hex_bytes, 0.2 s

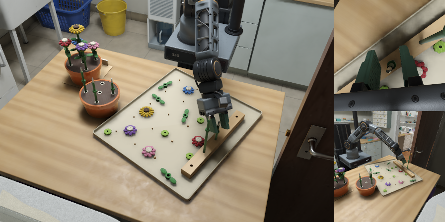R 184 797 715, 24 79 -57, -92 0 -40, 32. Base. Camera 898, 1 71 70, 100 -2 0

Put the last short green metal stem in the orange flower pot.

8028017FC800800800FFF800800800
